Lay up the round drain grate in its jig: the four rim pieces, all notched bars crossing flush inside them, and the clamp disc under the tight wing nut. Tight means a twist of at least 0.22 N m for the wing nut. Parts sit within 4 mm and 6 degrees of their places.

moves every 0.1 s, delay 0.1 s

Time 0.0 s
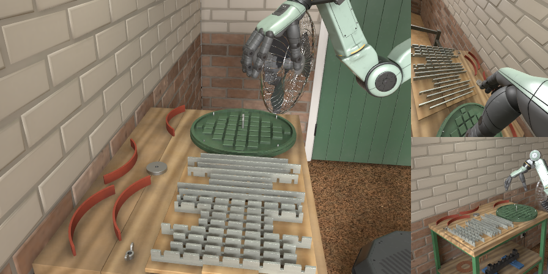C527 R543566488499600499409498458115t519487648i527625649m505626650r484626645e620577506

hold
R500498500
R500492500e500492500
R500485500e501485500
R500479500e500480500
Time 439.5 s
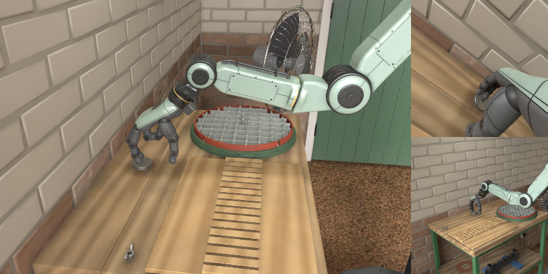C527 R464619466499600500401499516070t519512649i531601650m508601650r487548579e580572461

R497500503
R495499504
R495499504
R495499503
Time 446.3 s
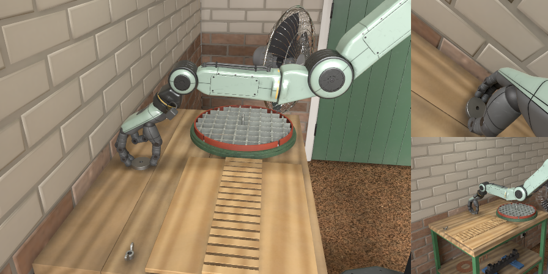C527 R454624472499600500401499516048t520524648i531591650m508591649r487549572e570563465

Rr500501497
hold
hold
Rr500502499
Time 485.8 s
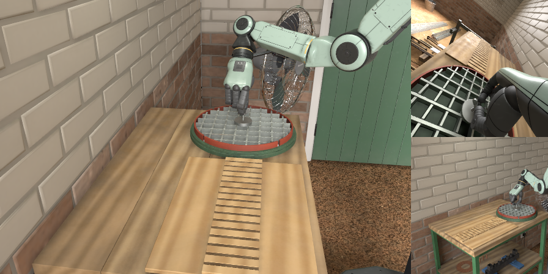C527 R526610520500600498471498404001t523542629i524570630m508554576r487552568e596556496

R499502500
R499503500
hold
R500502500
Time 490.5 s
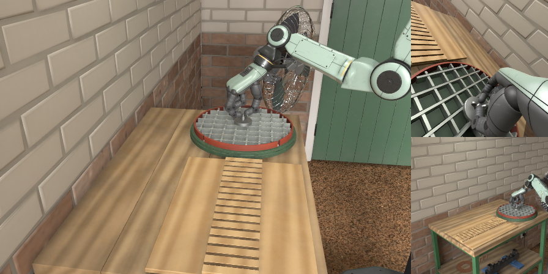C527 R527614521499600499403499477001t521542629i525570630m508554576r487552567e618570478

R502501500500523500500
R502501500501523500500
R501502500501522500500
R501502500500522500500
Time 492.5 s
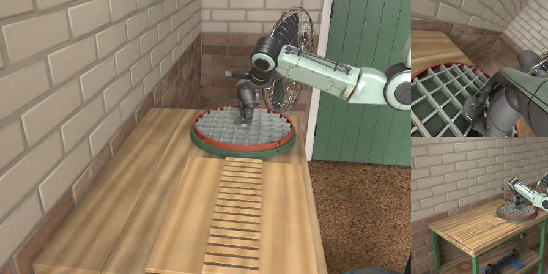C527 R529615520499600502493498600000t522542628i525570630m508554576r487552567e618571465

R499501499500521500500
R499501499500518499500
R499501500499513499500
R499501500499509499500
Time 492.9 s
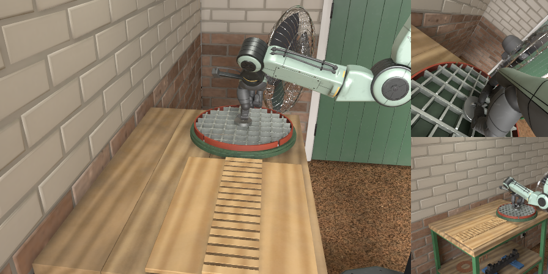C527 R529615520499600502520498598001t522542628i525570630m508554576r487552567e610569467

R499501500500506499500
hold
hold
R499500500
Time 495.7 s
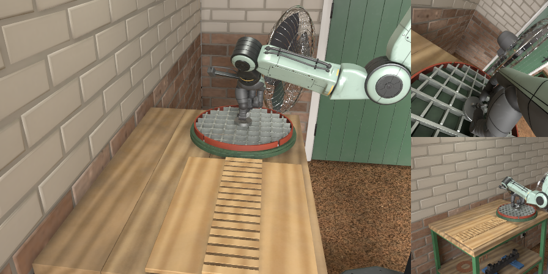C527 R529614519500600502529498596010t522536629i523577630m508552584r487549575e606568467

Rr500500503
hold
R500499500
R499497500
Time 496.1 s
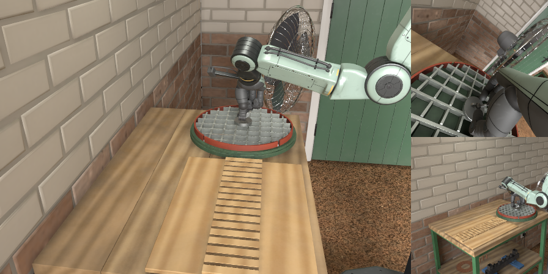C527 R529614519500600502529498596012t522535629i523578630m508553589r487548579e606568467

R498495500
R499493500
R500491500
R500489500
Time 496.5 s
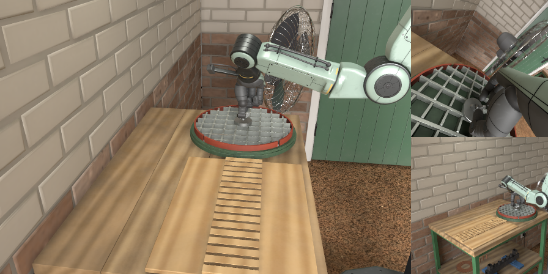C527 R528612519500600502529498596012t522535629i523578630m508553589r487548580e606568467

R500488499500497500500
R499490499500490500500
R499492499500484500500
R501494498500482500500
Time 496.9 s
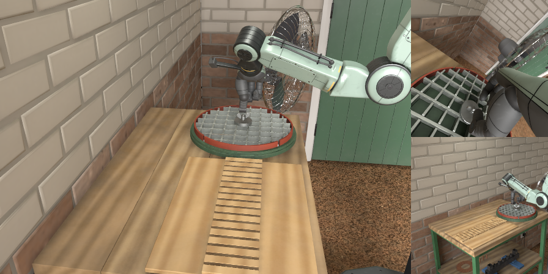C527 R528608519500600502523498597012t522535629i523578630m508553589r487548580e607568467

R500495498500482500500
R500497498500482500500
R499497499500482500500
R499498499500483500500
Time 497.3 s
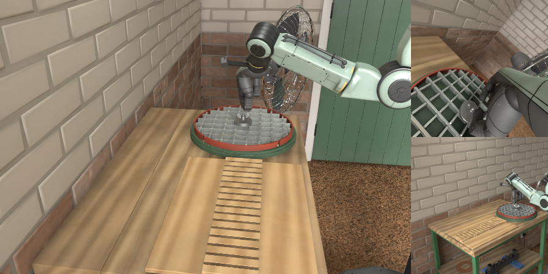C527 R528605518500600502491499600012t522535629i523578630m508553589r487548580e613570466

R499499498500483501500
R499499498500482501500
R499499499500482500500
R500499499500482500500
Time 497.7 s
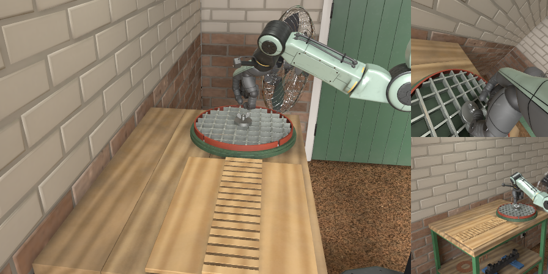C527 R528605518500600502465498593012t522535629i523578630m508553589r487548580e619572465

R500499499500483501500
R500499499499483501500
R500499498499482500500
R500498498500482500500
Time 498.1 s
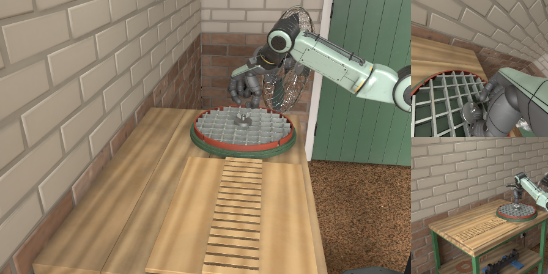C527 R527604518499600501441499580012t522535629i523578630m508553589r487548580e624573465

R500499499500483500500
R500500499500483500500
R500499499500482501500
R500499499500482501500
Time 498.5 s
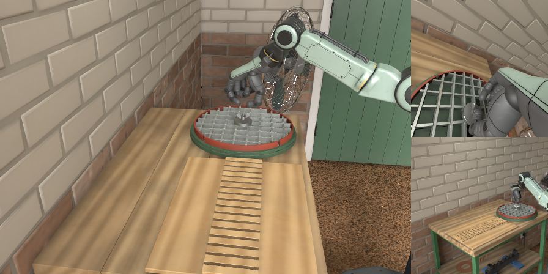C527 R527604517499600501421499561012t522535629i523578630m508553589r487548580e626573465

R500499500500483500500
R499499500499483500500
R499500500499483500500
R500501499500485500500
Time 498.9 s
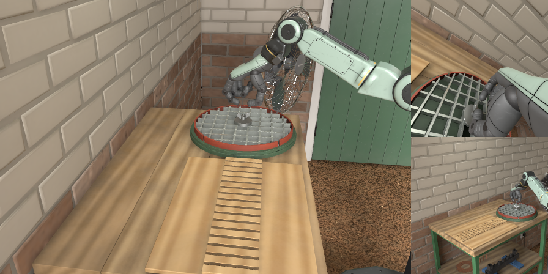C527 R527603517499600500407499538012t522535629i523578630m508553589r487548580e626573467

R500501499500487500500
R500500500500489500500
R500499501500492500500
R500499500499495500500
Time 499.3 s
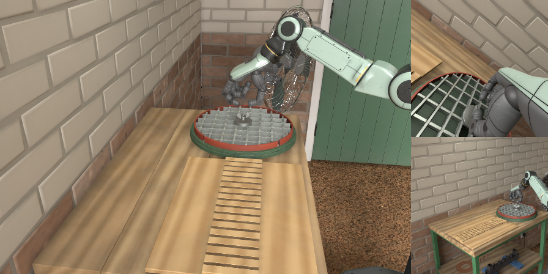C527 R527604517499600501402499519012t522535629i523578630m508553589r487548580e625572469

R500499499499497500500
hold
hold
hold
Rt509505502i499506504m500500504r500500501
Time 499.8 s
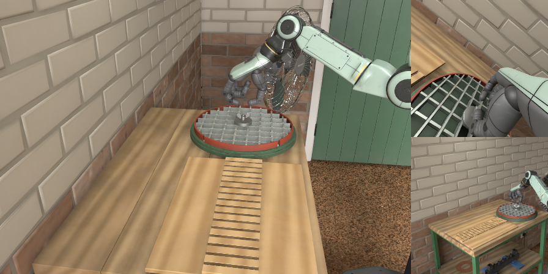C527 R527603516499600500401499515012t522535629i523578630m508553589r487548580e624572469

Rt537522501i497531511m499504527r500500515
Rt554543489i501567502m496548558r497521550
Rt546560472i510576484m497612539r493578559
Rt515564460i513554476m499615503r492614523
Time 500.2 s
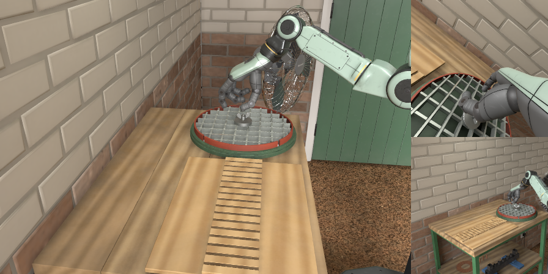C527 R527603517499600500401499516021t572566626i522632640m504580641r485557620e624572469

Rt491547469i509521486m502570478r494598481
Rt488523483i504506495m502520487r499538482
Rt491506498i499494506m501504497r500509492
Rt496488510i491462527m499468517r501480514
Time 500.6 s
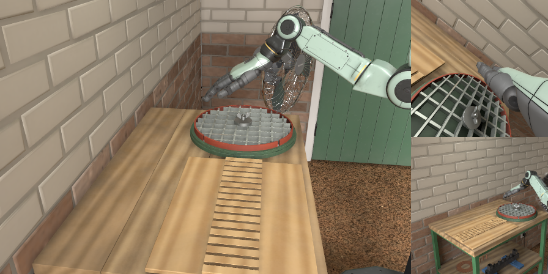C527 R527603517499600500401499516031t574622588i534668620m506676630r478666624e624572469

Rt490471516i488424533m499406511r504427518
Rt478456512i492412520m502386466r507391482
Rt464448499i499433502m504422442r507413442
Rt469460492m503474455r504463443
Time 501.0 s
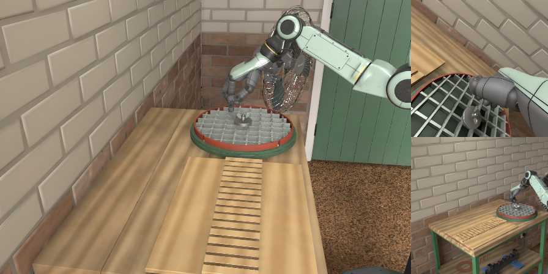C527 R527603517499600500401499516000t554586605i521581654m506562619r484565624e624572469

Rt482480493i501490498
Rt492495496i500496499m500500495r500500492
Rt498498498m500500498
R500501500t498498499r500500499
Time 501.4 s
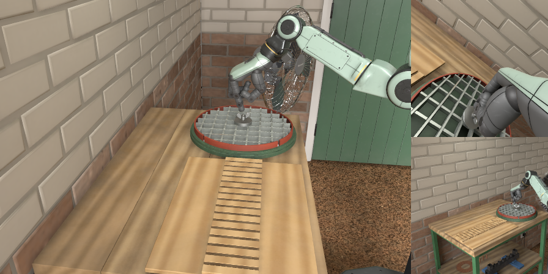C527 R527603517499600500401499516000t530557597i522562650m508552590r487548581e624572469

Rt498498499i500501500
R500502500t499498500i500497499
R499503500i501496499
R499504499t500499500i500498500
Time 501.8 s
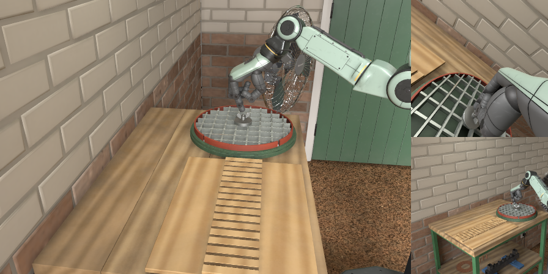C527 R527604517499600500401499516000t528554596i523559649m508552589r487548580e624572469

R500504500
R501504500
R501505500
R501505500
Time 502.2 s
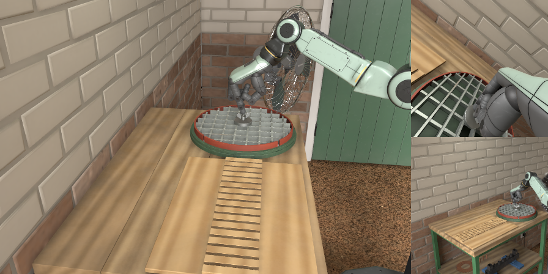C527 R527606517499600500401499516000t528553596i523558649m508552589r487548580e625572469

R501505500
R500506500
R500506500
R500504500
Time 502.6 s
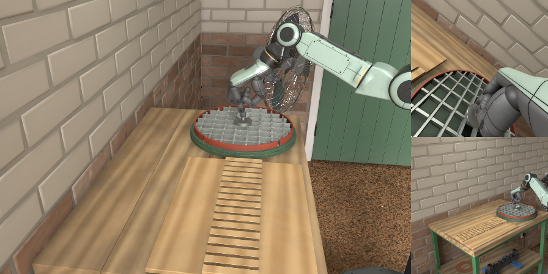C527 R527608517499600500401499516000t528553596i523558649m508552589r487548580e625573469

R500503500
R500503500
R500503500
hold
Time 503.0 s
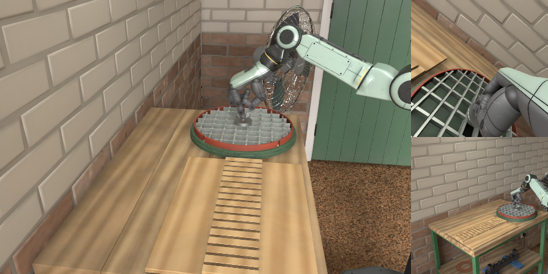C527 R527610517499600500401499516000t528553596i523558649m508552589r487548580e626573468

hold
R501500500
hold
hold
hold
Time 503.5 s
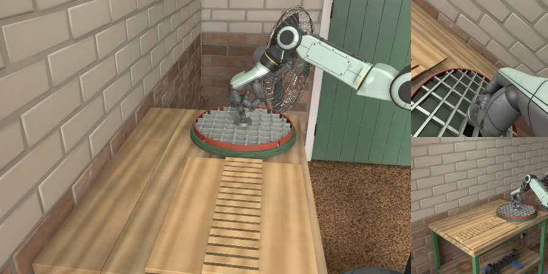C527 R527610517499600500401499516000t528553596i523558649m508552589r487548580e626573468

R499500500
R497500501
R495500502
R494500502
R494499502
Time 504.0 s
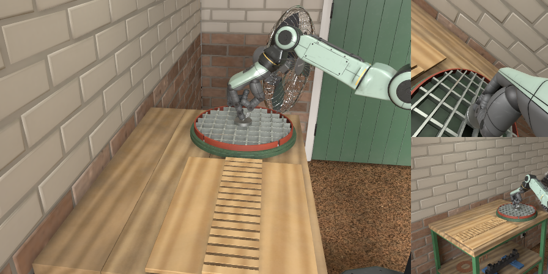C527 R526611517499600500401499516000t528553596i523558649m508552589r487548580e625572469

R496499503
R497500504
R497500505i500501500
R497500506
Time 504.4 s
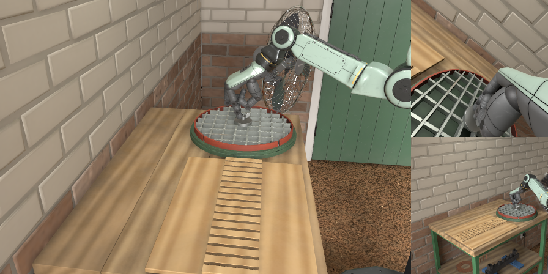C527 R524610518499600500401499515000t527553596i523557649m508552589r487548580e623572470

R498501506
R499501506
R500500506i499503501
R500500507i499504501
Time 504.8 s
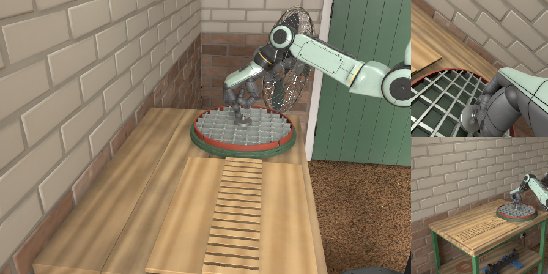C527 R523611521499600500401499516000t527552597i524556648m508552589r487548580e622572471

R500501507
R501501506
R502500506i499504501
R503499506
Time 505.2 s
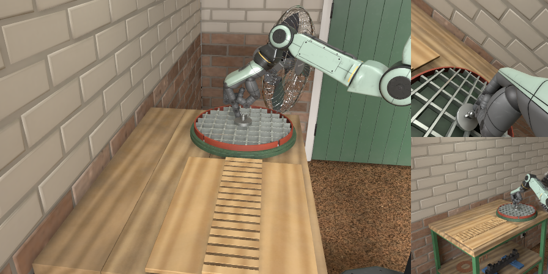C527 R523611523499600500401499515000t527552597i523557649m508552589r487548580e621571472

R504499505i499504501
R505499504
R505500503
R505500503
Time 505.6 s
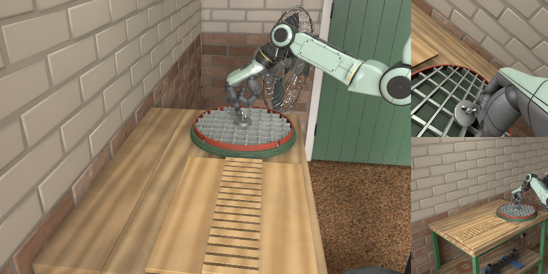C527 R525611525499600500401499516000t527553596i523559649m508552589r487548580e621571473

R506500502
R506500501
R506500500
R507500500
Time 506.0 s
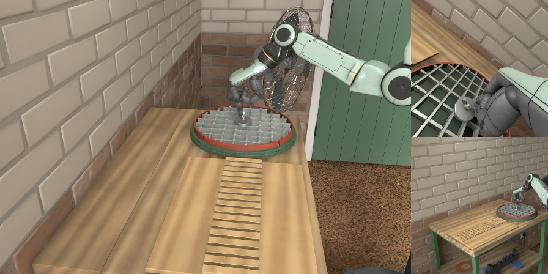C527 R527611526499600500401499516000t527553596i523559649m508552589r487548580e622572473

R507499499
R506499497i500501500
R505500497
R505500497
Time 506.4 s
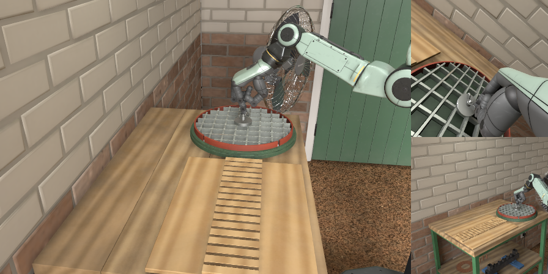C527 R530610525499600500401499516000t527553596i523560650m508552589r487548580e624572471

R505500496
R504500495
R504500494i500501500
R503500494
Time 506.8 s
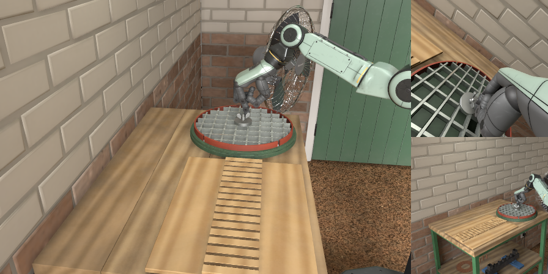C527 R531611524499600500401499516000t527553596i523559649m508552589r487548580e626572470

R502500494i500501500
R501499494
R501499494
R500499494
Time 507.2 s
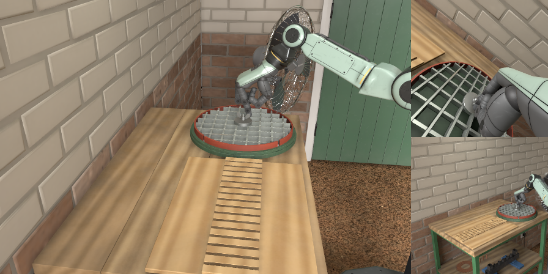C527 R532610522499600500401499516000t527553596i523558649m508552589r487548580e627573469

R499500494
R497500494
R496500494i499503501
R496500494i499504501
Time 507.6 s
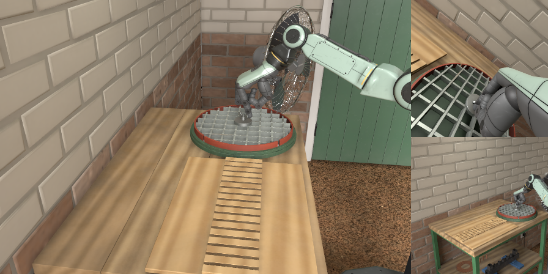C527 R532610520499600500401499516000t527553597i523557649m508552589r487548580e628573468

R495500495
R494500496
R493500497i499505501
R493500498
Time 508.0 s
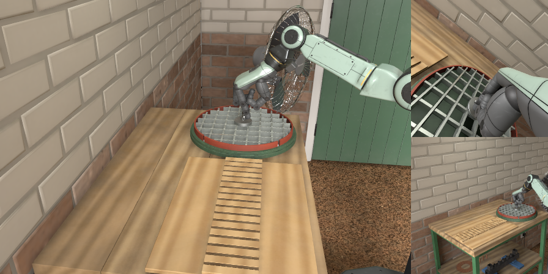C527 R530610517499600500401499516000t527553597i523557649m508552589r487548580e628573468

R493500499i499506501
R493499499i499507502
R493499499i499508502
R493499500
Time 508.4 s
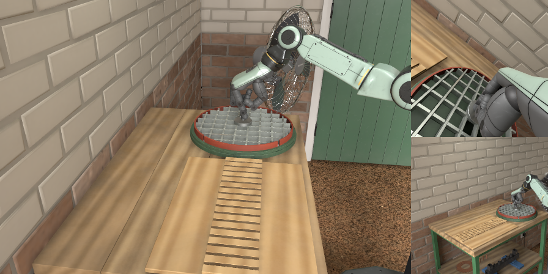C527 R528610517499600500401499516000t527552597i523557649m508552589r487548580e626573468

R493499501
R493499502i498509502
R493499504
R494499505i498509502
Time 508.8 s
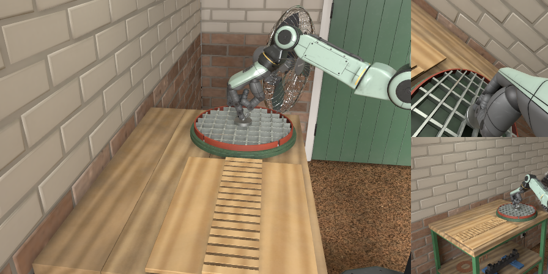C527 R525610517499600500401499515000t527553597i523558649m508552589r487548580e625572469

R495500505
R496500505
R497500506
R497500506i498508501
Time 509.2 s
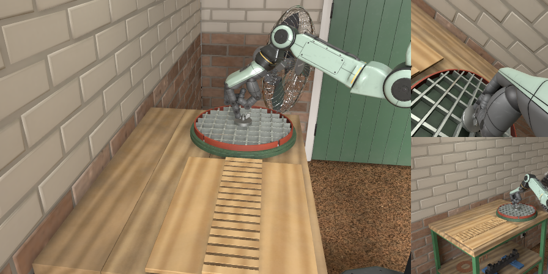C527 R524610519499600500401499515000t527553596i523560650m508552589r487548580e622572471

R498500506
R499500505
R501500505
R502500505i499506501
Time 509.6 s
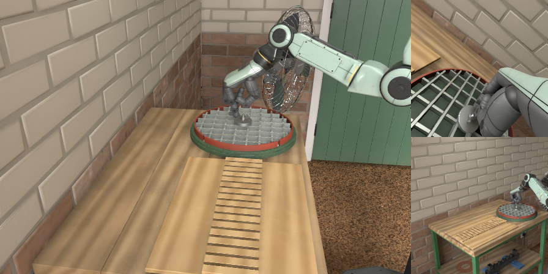C527 R523610522499600500401499516000t528553596i522561650m508552589r487548580e621571472

R502500505
R502500505i499505501
R503500505
R504500505
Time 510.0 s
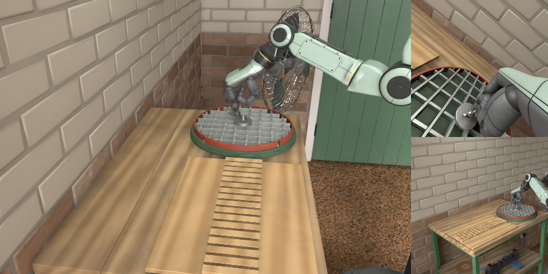C527 R524610524499600500401499515000t528553596i522562650m508552589r487548580e621571473

R505500505i499504501
R505500504
R505500502i499502500
R505500501i500498499
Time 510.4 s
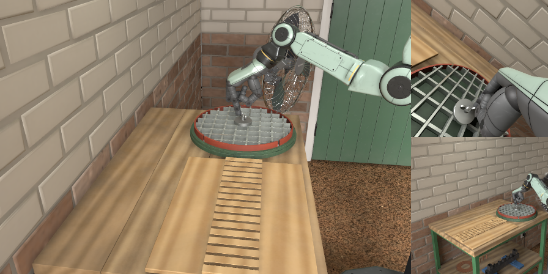C527 R526610526499600500401499516000t528553596i522563651m508552589r487548580e622571473

R506500501i500497499
R506501500i500498499
R506500499i500499500
R506500498i500499500
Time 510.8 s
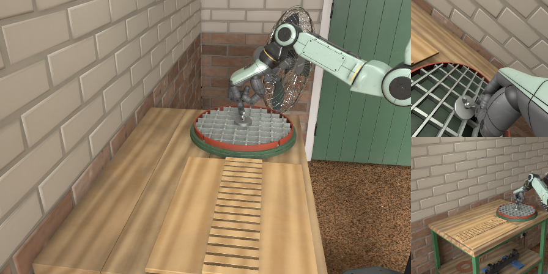C527 R528610526499600500401499516000t528553596i523559649m508552589r487548580e623572472

R506500497i500499499
R505500497i501497499
R505500497i500497499
R504500496i501495499
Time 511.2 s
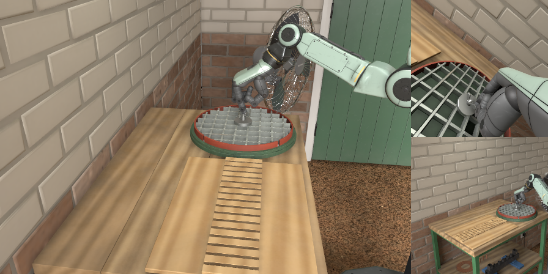C527 R530611525499600500401499516000t528553596i523561650m508552589r487548580e625572471

R504500495
R503500495
R502500495i501496498
R502500494
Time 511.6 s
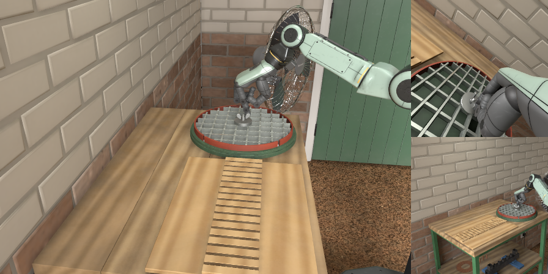C527 R532611523499600500401499516000t528553596i523558649m508552589r487548580e626573470

R501500494i500498499
R501500494
R500500493
R498500493
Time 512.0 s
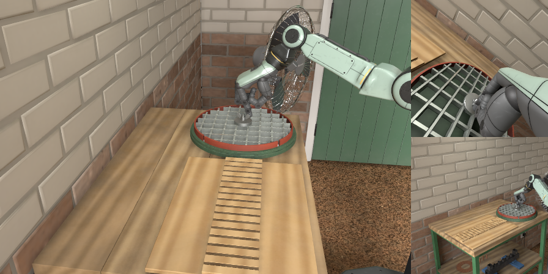C527 R532611521499600500401499516000t527552597i523556648m508552589r487548580e627573468

R498499493i499500500
R497499493i500501500
R496499494
R495499496
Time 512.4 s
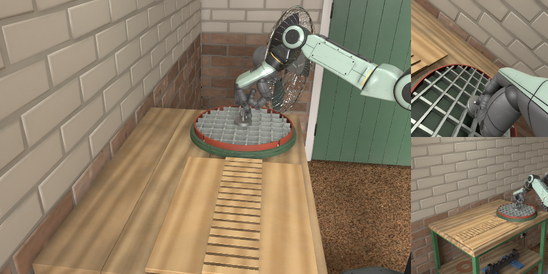C527 R531611518499600500401499516000t527552597i524555648m508552589r487548580e628573467

R495499497i499502500
R495499497
R495499497
R494500498i499503501
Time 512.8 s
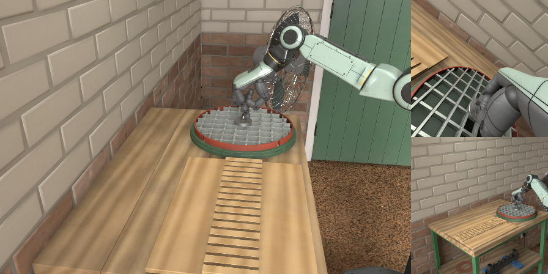C527 R529610517499600500401499516000t527552597i524555648m508552589r487548580e627573468

R494500499
R494500500i499504501
R494500501i499505501
R494500502i499505501
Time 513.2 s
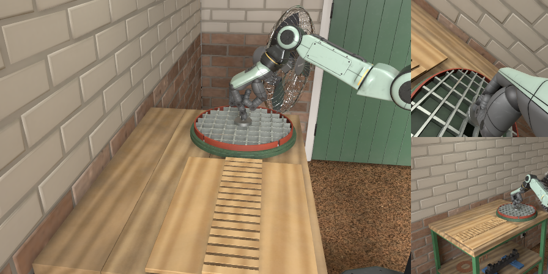C527 R527610516499600500401499516000t527552597i524555648m508552589r487548580e626573468

R494499503i499505501
R494499503i499505501
R495499504i499506501
R496500504i499507501
